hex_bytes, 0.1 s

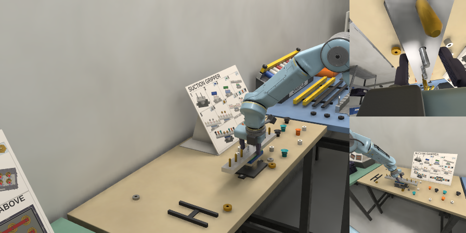R 264 634 1348, 11 96 25, -82 -6 57, 50. Base. Camera 715, -2 34 94, 100 5 0

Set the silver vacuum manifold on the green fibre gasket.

7CF80177D80880C81C4E0800800800
